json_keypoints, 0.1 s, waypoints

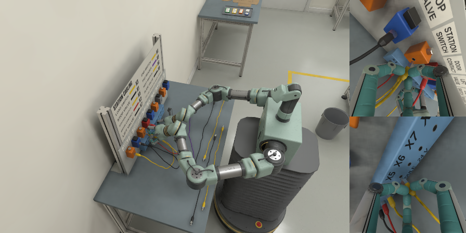R 712 1 58, 71 7 -70, -70 -6 -71, 8, tips 0 -6 129, 14 6 134, -13 6 133. L 710 147 172, 78 -10 -62, 61 -8 79, 11, tips 0 9 132, 14 -7 132, -13 -7 132. Base. Camera 265 911 1299, 23 -62 -75, -95 -31 -3
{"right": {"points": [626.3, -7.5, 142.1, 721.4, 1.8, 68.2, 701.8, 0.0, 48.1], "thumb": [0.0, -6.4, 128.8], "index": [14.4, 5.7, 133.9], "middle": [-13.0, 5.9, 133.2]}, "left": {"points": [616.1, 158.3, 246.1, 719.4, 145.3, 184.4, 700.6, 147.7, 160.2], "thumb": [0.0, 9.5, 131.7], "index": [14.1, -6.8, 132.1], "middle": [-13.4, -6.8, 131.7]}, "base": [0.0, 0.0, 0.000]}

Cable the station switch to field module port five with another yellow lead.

{"right": {"points": [630.9, -5.4, 143.8, 721.5, 1.5, 64.8, 707.2, 0.7, 50.8], "thumb": [0.0, -5.6, 129.0], "index": [2.7, 1.9, 126.4], "middle": [-2.8, 1.7, 125.9]}, "left": {"points": [620.0, 158.1, 246.5, 720.1, 147.1, 180.5, 707.8, 148.4, 164.7], "thumb": [0.0, 8.6, 131.9], "index": [1.5, -4.5, 123.6], "middle": [-2.4, -4.7, 124.2]}, "base": [0.0, -0.2, 0.000]}
